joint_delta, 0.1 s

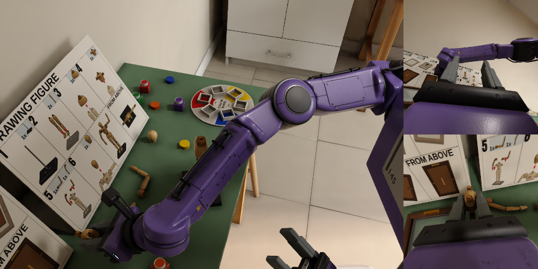R joints 99 -13 54 44 46 72 73, 741 12 91, 78 -26 -57, -32 -95 0, 28. L joints 65 47 58 129 -134 114 89, 370 75 154, 64 -33 69, -52 -85 8, 52. Torso joints 606. Base. Camera 527 435 807, -2 -71 -71, -100 2 0

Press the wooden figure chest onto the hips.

R501500500500500501499490 L500500500500501500500500 B500500500
